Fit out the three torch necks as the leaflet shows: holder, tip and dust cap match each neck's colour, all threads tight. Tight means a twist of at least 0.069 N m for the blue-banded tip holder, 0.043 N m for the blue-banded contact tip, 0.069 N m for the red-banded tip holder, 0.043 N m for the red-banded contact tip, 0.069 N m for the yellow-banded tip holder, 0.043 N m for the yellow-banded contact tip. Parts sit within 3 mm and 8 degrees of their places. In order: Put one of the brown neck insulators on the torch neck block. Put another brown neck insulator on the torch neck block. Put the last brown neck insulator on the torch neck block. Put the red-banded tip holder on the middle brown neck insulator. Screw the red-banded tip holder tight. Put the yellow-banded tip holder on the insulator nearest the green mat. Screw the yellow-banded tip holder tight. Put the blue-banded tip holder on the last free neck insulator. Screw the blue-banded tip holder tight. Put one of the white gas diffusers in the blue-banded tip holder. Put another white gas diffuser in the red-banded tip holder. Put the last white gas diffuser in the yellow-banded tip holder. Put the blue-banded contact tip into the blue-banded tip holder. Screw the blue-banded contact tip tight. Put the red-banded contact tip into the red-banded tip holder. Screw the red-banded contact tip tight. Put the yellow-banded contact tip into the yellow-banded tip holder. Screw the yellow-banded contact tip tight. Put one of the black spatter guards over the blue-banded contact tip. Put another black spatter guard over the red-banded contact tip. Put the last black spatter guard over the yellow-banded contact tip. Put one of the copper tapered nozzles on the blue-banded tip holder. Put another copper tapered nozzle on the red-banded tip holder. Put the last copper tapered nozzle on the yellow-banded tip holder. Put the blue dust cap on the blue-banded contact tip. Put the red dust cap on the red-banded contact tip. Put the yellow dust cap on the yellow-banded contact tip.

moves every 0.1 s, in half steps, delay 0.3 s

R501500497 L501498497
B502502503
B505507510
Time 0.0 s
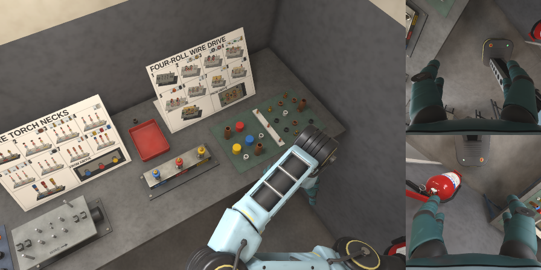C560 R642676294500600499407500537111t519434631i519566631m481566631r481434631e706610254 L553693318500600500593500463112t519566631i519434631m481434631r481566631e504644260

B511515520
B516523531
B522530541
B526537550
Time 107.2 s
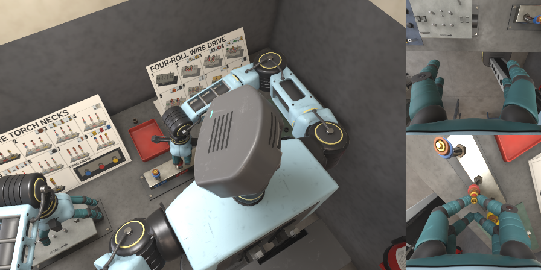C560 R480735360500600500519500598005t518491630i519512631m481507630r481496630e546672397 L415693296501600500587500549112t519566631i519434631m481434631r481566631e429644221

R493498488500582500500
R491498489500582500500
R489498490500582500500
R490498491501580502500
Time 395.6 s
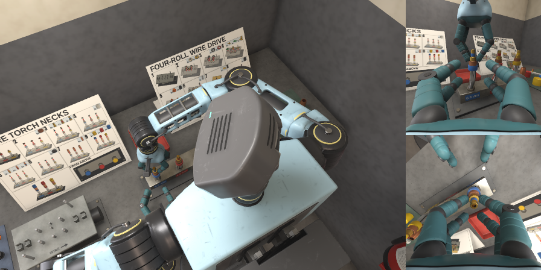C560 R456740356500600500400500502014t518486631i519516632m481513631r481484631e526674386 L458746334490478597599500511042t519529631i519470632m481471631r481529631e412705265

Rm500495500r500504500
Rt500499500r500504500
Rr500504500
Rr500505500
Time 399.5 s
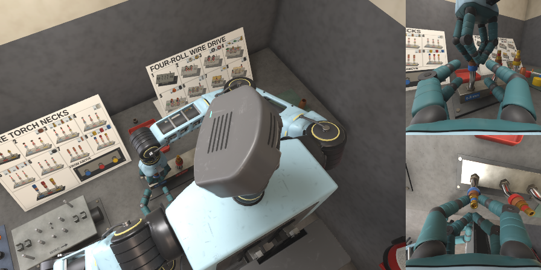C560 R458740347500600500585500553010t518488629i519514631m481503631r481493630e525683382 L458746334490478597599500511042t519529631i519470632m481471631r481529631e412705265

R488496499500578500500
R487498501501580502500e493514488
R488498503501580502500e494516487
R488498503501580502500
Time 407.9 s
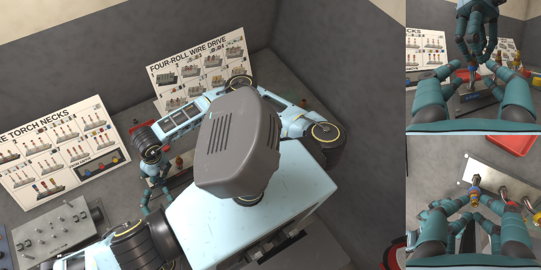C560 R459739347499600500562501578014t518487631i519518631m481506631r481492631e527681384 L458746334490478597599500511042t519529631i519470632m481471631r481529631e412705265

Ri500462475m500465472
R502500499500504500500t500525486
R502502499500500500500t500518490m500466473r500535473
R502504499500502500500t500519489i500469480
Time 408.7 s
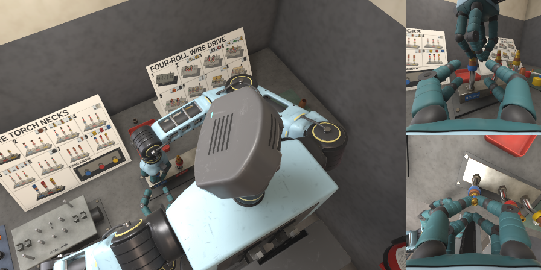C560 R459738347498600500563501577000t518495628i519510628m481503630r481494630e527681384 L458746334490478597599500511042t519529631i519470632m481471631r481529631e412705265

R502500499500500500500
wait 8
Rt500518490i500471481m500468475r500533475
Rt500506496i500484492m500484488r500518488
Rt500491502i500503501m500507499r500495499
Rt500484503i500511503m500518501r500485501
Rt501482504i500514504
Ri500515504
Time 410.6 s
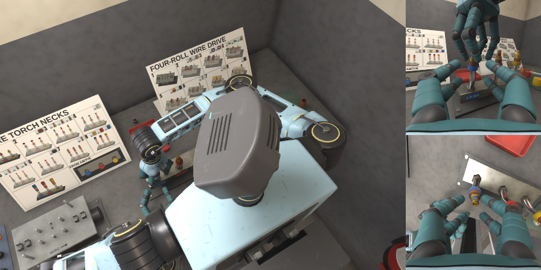C560 R459738347499600500563501577031t519477631i519524632m481521631r481480631e527681384 L458746334490478597599500511042t519529631i519470632m481471631r481529631e412705265

R500512500
R500512500499502498500
R502508499i500499500
hold
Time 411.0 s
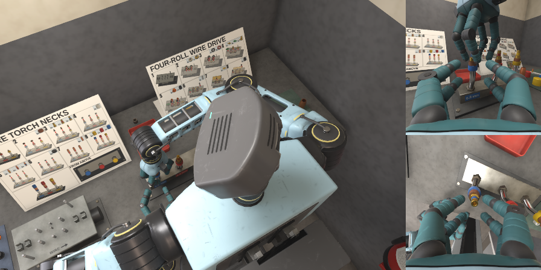C560 R459739348499600500564501577028t519479631i519523631m481521631r481479631e527681384 L458746334490478597599500511042t519529631i519470632m481471631r481529631e412705265

hold
hold
hold
hold
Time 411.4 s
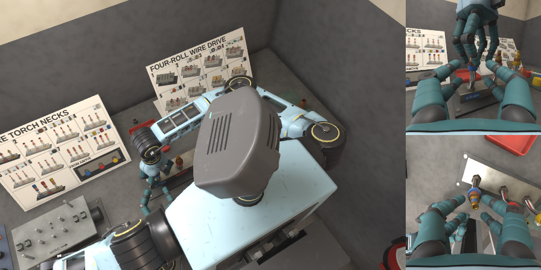C560 R459740348500600500564500577027t519479631i519522631m481521631r481479631e526681384 L458746334490478597599500511042t519529631i519470632m481471631r481529631e412705265

R504498498
R504496498
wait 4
R504498500
hold
Rt500506500i500495500m500495500r500505500
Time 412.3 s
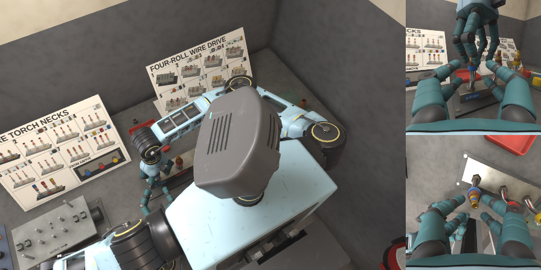C560 R459740348500600500564500577027t519479631i519522631m481521631r481479631e527681384 L458746334490478597599500511042t519529631i519470632m481471631r481529631e412705265

hold
R504500498t500506500i500495500r500505500
Rt500506500i500495500m500495500r500505500
Rt500506500i500495500m500495500r500505500
Rt500504500i500499500m500495500r500505500
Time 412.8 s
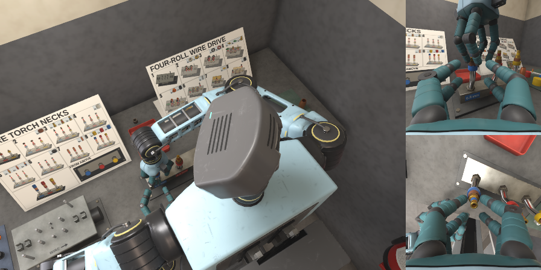C560 R459740348499600500564500577016t519485631i519517631m481517631r481483631e527681384 L458746334490478597599500511042t519529631i519470632m481471631r481529631e412705265

Rt500500499m500495500r500505500
Ri500500499m500495500r500505500
Rm500495500r500505500
Rm500495500r500505500
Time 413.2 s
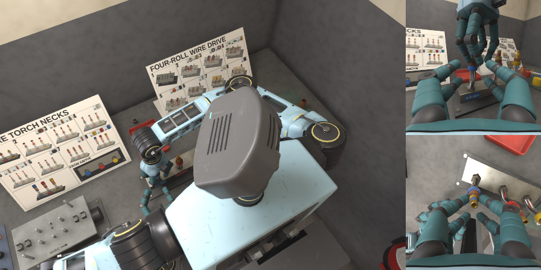C560 R459740347499600500564500577014t519486632i519517632m481511631r481489631e527681384 L458746334490478597599500511042t519529631i519470632m481471631r481529631e412705265

Rm500495500r500505500
Rt500506498i500492498m500493497r500507497
Rt500516493i500476489m500479487r500522487
Rt500525486i500464478m500467474r500533474
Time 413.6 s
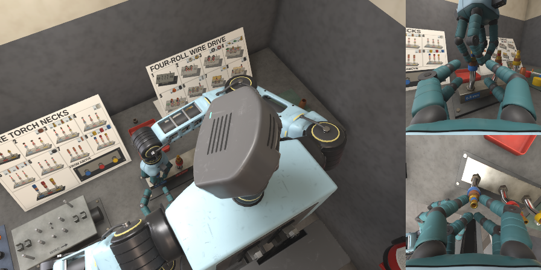C560 R459740348500600500564500577015t519486631i519517631m481507631r481493632e527681384 L458746334490478597599500511042t519529631i519470632m481471631r481529631e412705265

Rt500526485i500462475m500465472r500535472
Ri500462475r500535472
hold
R502498499501508502500
R501498497501524502500
R498498496500538500500
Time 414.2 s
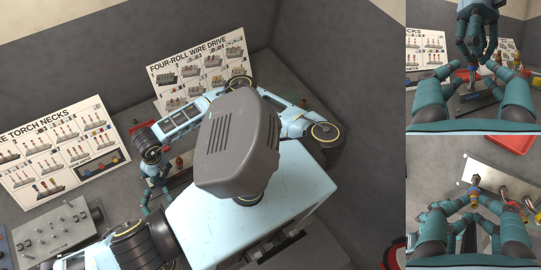C560 R459740347500600500564500577009t519489630i519515630m481505630r481495630e527681384 L458746334490478597599500511042t519529631i519470632m481471631r481529631e412705265

R498498495500546500500
R496498495500548500500
R496498495501550502500
R496498495501550502500
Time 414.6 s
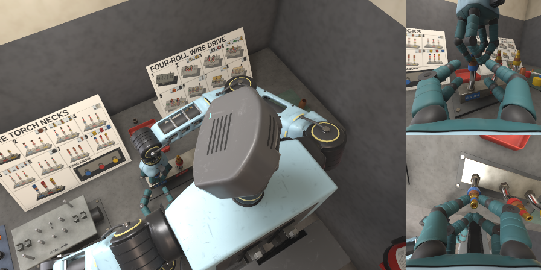C560 R459740347500600500576500565009t519489630i519514630m481505630r481495630e526682383 L458746334490478597599500511042t519529631i519470632m481471631r481529631e412705265

R496498495500550500500
R495498498500550500500
R495498498500550500500
R495498498501550502500
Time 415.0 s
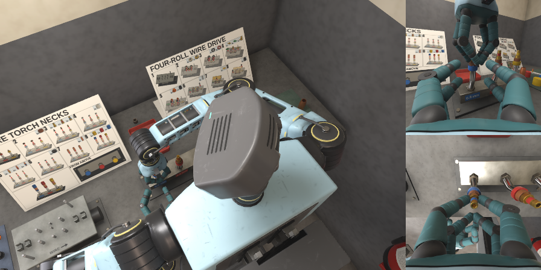C560 R457740346500600500592500539009t519489630i519514630m481505630r481495630e525683382 L458746334490478597599500511042t519529631i519470632m481471631r481529631e412705265

R495498498501550502500
R496496500498550501500
R496496500498550501500
R496498500500550500500
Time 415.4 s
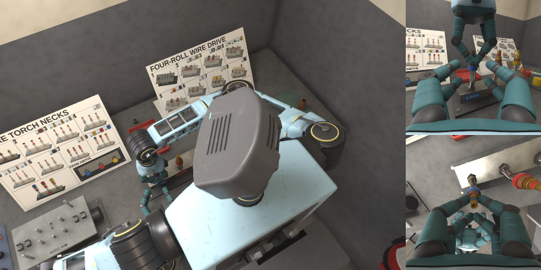C560 R456740346499600501599500512009t519489630i519514630m481505630r481495630e524684381 L458746334490478597599500511042t519529631i519470632m481471631r481529631e412705265

R496498502501550502500
R496498502501550502500
R495498504500550500500
R496498506500550500500
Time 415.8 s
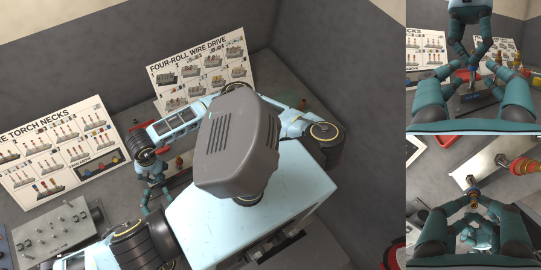C560 R455740346500600500599500488009t518489630i519514630m481505630r481495630e524685380 L458746334490478597599500511042t519529631i519470632m481471631r481529631e412705265

R494498507500550500500
R495498509502552499500
R497500508502552499500e496512491
R505498502500492500500
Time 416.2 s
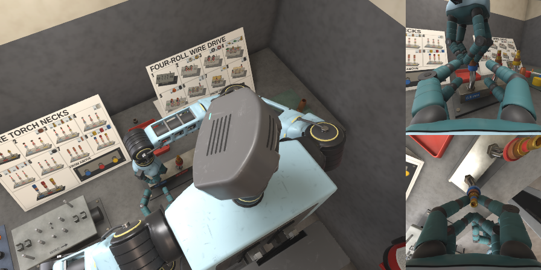C560 R453740346499600500591500458007t518489630i519513630m481505630r481495630e523685379 L458746334490478597599500511042t519529631i519470632m481471631r481529631e412705265

R509498500
hold
hold
hold
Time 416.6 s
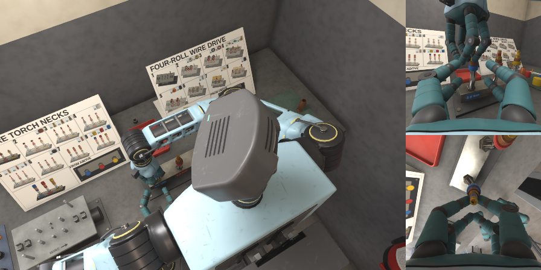C560 R452740344499600499590500456000t518495628i519508628m481505630r481495630e523687378 L458746333489478597599500511042t519529631i519470632m481471631r481529631e412705265

Rt501514492i500472479m500465472r500536471
R502500504500500500500
hold
Rt501512493
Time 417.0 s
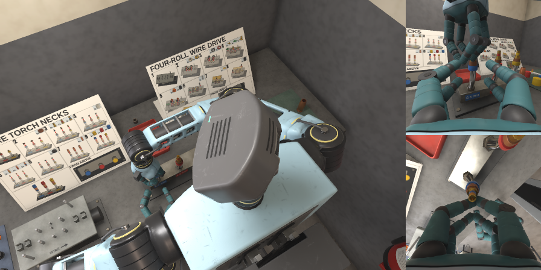C560 R453740344499600499591500458000t518501624i519506628m481505630r481495630e523686379 L458746333490478597599500511042t519529631i519470632m481471631r481529631e412705265

R504502505
R503500501500500500500
hold
hold
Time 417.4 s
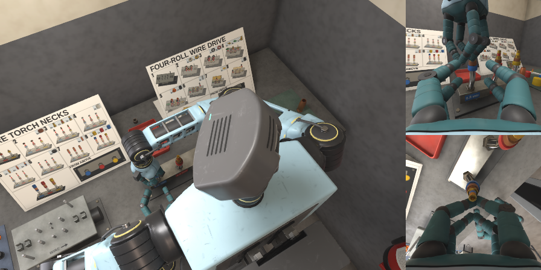C560 R453740344499600499590500457000t518501624i519506628m481505630r481495630e522686378 L458746334490478597599500511042t519529631i519470632m481471631r481529631e412705265

hold
R502498499500500500500
hold
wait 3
Rt500509495i500474481m500468476r500532475
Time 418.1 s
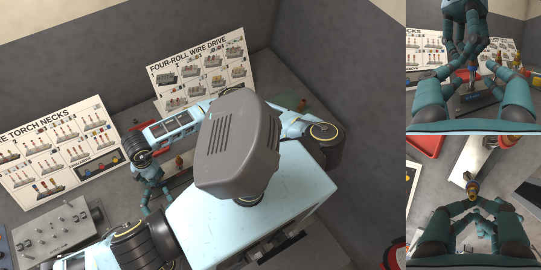C560 R452740344500600499590500456000t518501624i519506628m481505630r481495630e522686378 L458746334490478597599500511042t519529631i519470632m481471631r481529631e412705265

Rt500497501i500489493m500485490r500515490
R504500500t500483506i500508501m500508500r500492499
Rt501479506i500516503m500517501r500483501
Rt501482505
Rt500490502
hold
Rt500499500r500498500
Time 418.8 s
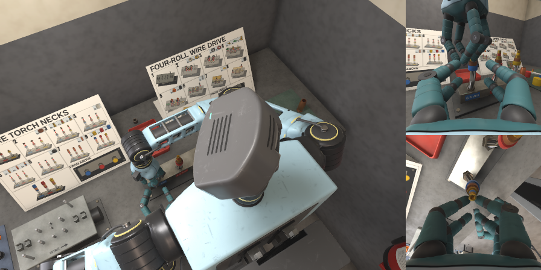C560 R453740344500600499590500457022t519480631i519519631m481518631r481482631e522686378 L458746334490478597599500511042t519529631i519470632m481471631r481529631e412705265

hold
R502498499
hold
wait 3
R504500505
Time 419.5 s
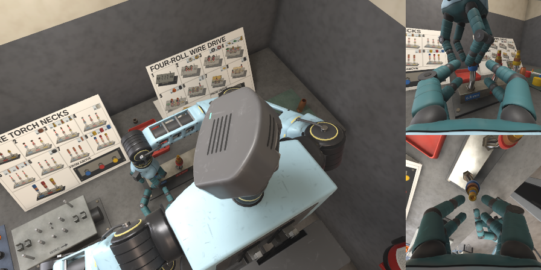C560 R452740344500600499590500457027t519478631i519522631m481522631r481478631e522686378 L458746334490478597599500511042t519529631i519470632m481471631r481529631e412705265

R507502516503498501500
R510502522503496501500
R508504523504496500500
R508502518
R506502513
R504500509
hold
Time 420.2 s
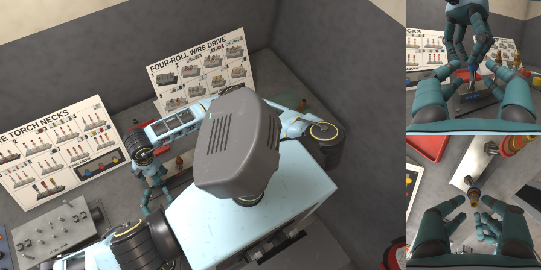C560 R453740347499600500591501458027t519478631i519522631m481522631r481478631e523686379 L458746334490478597599500511042t519529631i519470632m481471631r481529631e412705265

hold
hold
hold
hold
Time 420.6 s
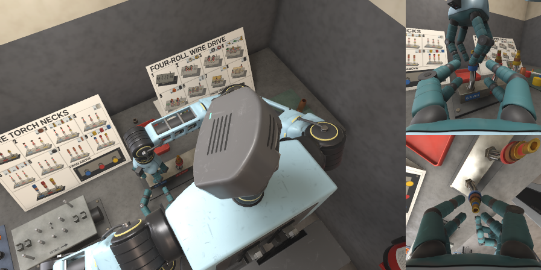C560 R454741349500600501591501458027t519478631i519522631m481522631r481478631e524686380 L458746334490478597599500511042t519529631i519470632m481471631r481529631e412705265

hold
R502498495
R503498492
R501496488
R501496488
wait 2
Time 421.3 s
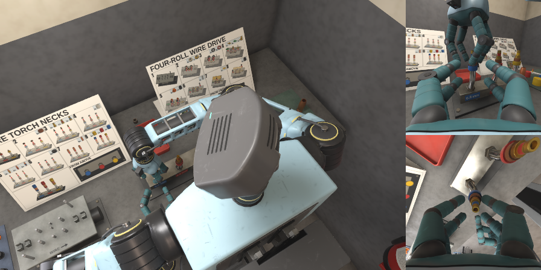C560 R454740348500600501591501458027t519478631i519522631m481522631r481478631e524686380 L458746334490478597599500511042t519529631i519470632m481471631r481529631e412705265

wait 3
Rt500504500i500495500m500495500r500505500
hold
Rt500504500i500495500
Rt500504500i500495500m500495500r500505500
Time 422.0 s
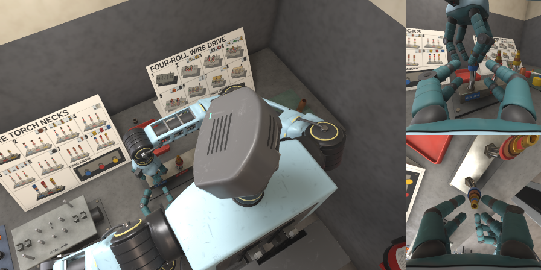C560 R453740347500600501591501458026t519479631i519521631m481521631r481479631e523686379 L458746334490478597599500511042t519529631i519470632m481471631r481529631e412705265

Rt500504500i500499500m500496500r500505500
Rt500504500m500496500
Rt500504500m500496500r500505500
Rt500504500m500496500r500505500
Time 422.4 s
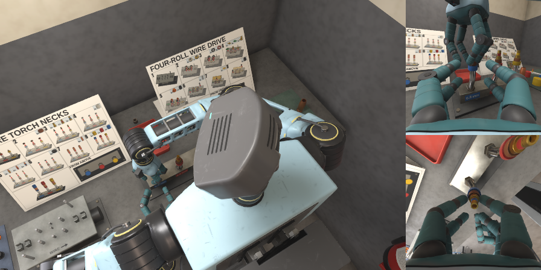C560 R453740347500600501591501458016t519484631i519517632m481515631r481485631e523686379 L458746334490478597599500511042t519529631i519470632m481471631r481529631e412705265

Rt500499500m500496500r500505500
Rm500496500r500505500
Rm500496500r500505500
Rm500496500r500504500
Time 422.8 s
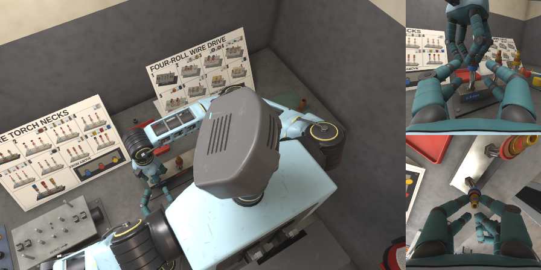C560 R453740347500600501591501458014t519487631i519518632m481511631r481490631e523686379 L458746334490478597599500511042t519529631i519470632m481471631r481529631e412705265

Rm500495500
Rt500508497i500487495m500489494r500511494
Rt500518492i500472486m500475484r500526484
Rt500525486i500461475m500465472r500536471
R502498499t500524486i500462474m500465472r500536471
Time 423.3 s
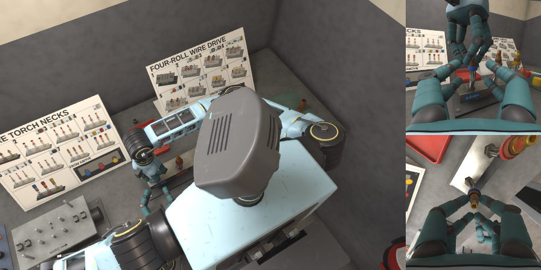C560 R453740347500600501591501458012t519487630i519516631m481506631r481495631e523686379 L458746334490478597599500511042t519529631i519470632m481471631r481529631e412705265

Rt500524486i500462475
R502498499502502499500i500462474
R502498499503508501500
R501498502501518502500
R499498503501526502500
R499498503500530500500
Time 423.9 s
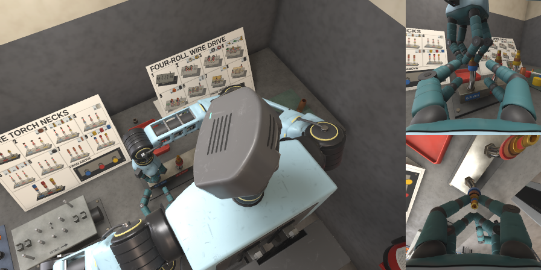C560 R453740347500600501590501456010t519489629i519515630m481505630r481496630e523686379 L458746334490478597599500511042t519529631i519470632m481471631r481529631e412705265

R499498503500530500500
R499498503500530500500
R499498503500526500500
R504498498500496500500
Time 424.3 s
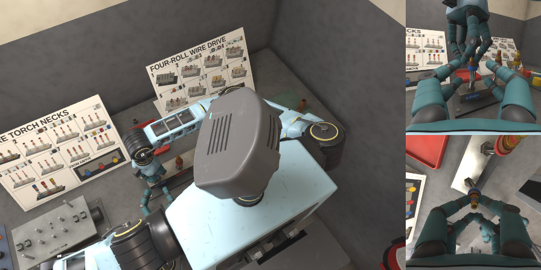C560 R453740348500600501583501444010t518489629i519515630m481505630r481496630e523686379 L458746334490478597599500511042t519529631i519470632m481471631r481529631e412705265

hold
hold
hold
hold
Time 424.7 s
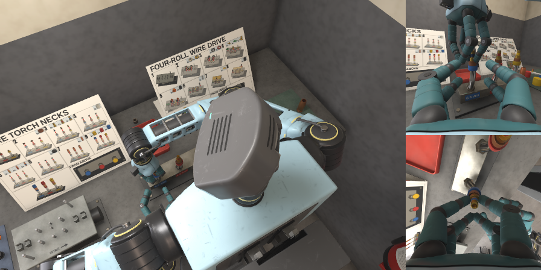C560 R453740347500600501581501441010t518489629i519515630m481505630r481496630e523686378 L458746334490478597599500511042t519529631i519470632m481471631r481529631e412705265

Rt500518491i500469482m500472481r500528480
Rt500506498i500489496m500490495r500511495
Rt500499500i500501500m500501500r500499500
Rt500497500i500503500m500503500r500497500
Rt500495500i500505500m500505500r500495500
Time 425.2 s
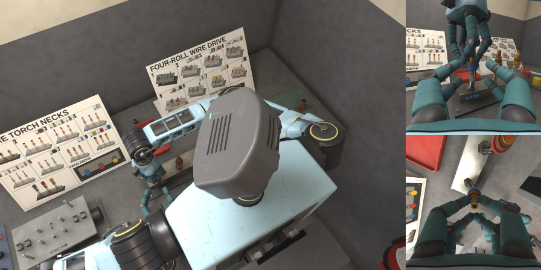C560 R453740348500600501582501443013t518487630i519517631m481507630r481494631e523686379 L458746334490478597599500511042t519529631i519470632m481471631r481529631e412705265

Rt501490500i500509500m500512500r500486500
Rt501491501m500512501
Rt501496501i500502500m500510501r500489500
Rt500500501i500498500
Rm500503500
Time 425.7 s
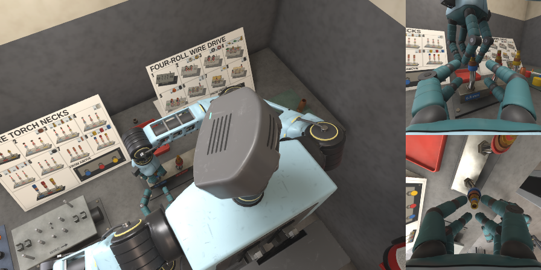C560 R453740348500600501582501443030t519478630i519525631m481517631r481483631e523686379 L458746334490478597599500511042t519529631i519470632m481471631r481529631e412705265

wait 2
R502492499
R504482498
R504464498
R504450500
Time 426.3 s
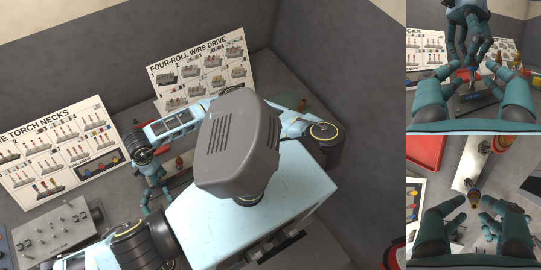C560 R453740348500600501582501443027t518479631i519522631m481521631r481479631e523686379 L458746334490478597599500511042t519529631i519470632m481471631r481529631e412705265

R514434507
R531426515500498500500
R560440532500492500500
R587460549500484500500
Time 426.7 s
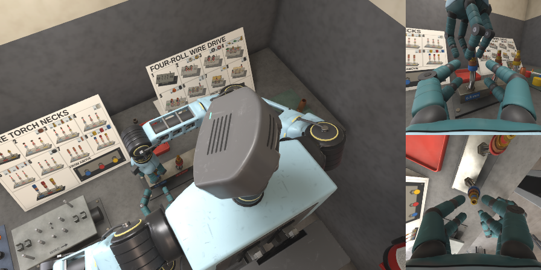C560 R453735348500600501582501442027t518479631i519522631m481521631r481479631e523683380 L458746334490478597599500511042t519529631i519470632m481471631r481529631e412705265

R606480562500476500500
R617492567499472498500e607486569
R618498568501472497500e613480564
R618500568501472497500
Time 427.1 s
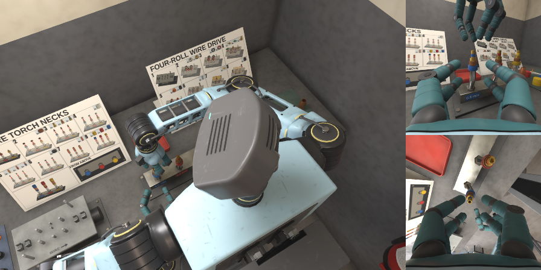C560 R464725354498600501586502448027t518479631i519522631m481521631r481479631e532681388 L458746334490478597599500511042t519529631i519470632m481471631r481529631e412705265

R616500569501472497500
R615500567498472496500
R616500569498472496500
R618502570498472496500
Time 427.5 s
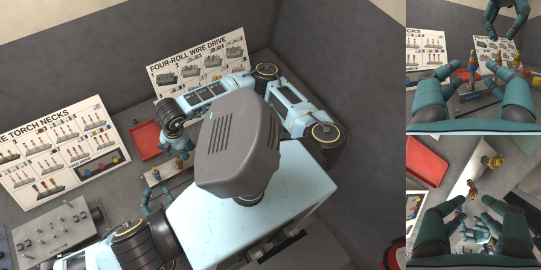C560 R480725364498600502592502460027t518479631i519522631m481521631r481479631e552679398 L458746334490478597599500511042t519529631i519470632m481471631r481529631e411705265

R619510568499472498500
R620518565501472497500
R620526563501472497500
R618532564501472497500
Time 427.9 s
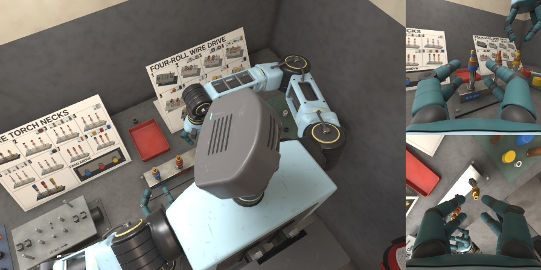C560 R498725375499600501597502475027t518479631i519522631m481521631r481479631e573678400 L458746334490478597599500511042t519529631i519470632m481471631r481529631e411705265

R615534563499472498500
R615534563499472498500
R615534563501472497500
R613534564502472499500
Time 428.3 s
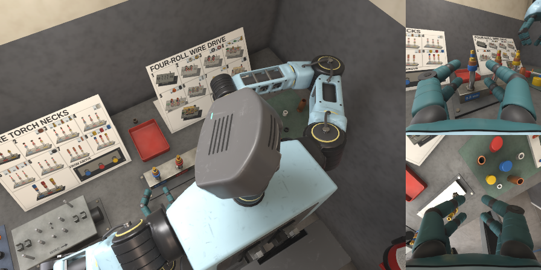C560 R519730387499600501600501492027t518479631i519522631m481521631r481479631e596677396 L458746334490478597599500511042t519529631i519470632m481471631r481529631e411705265

R611532563502472499500
R611532563502472499500
R609532564501472497500
R610534565501472497500
